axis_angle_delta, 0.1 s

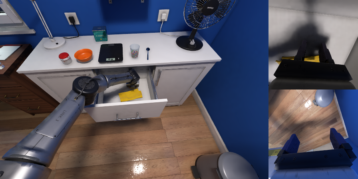R 365 -504 1060, 0 0 -100, 0 -100 0, 94. L 712 218 599, 26 12 -96, 36 -93 -2, 39. Base. Head 20 54. Camera 228 25 1276, 54 20 -81, 35 -94 0

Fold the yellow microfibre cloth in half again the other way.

right position: 0.0 0.0 0.0
left position: -0.4 -0.5 -0.3; rotation: 0.31 -0.73 -0.61 0.1
base: 0.0 0.0 0.0
